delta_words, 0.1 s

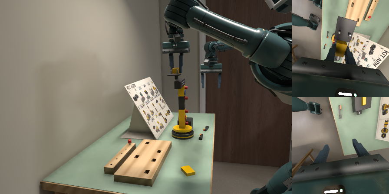R 350 183 1217, 0 100 0, -95 0 31, 74. L 130 70 982, -1 100 1, -95 -1 31, 27. Base. Camera 1164, -1 18 98, 100 5 0

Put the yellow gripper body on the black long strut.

R right 0 L right 5 down 2 near 9 tipaway 0 close 26 B500500500
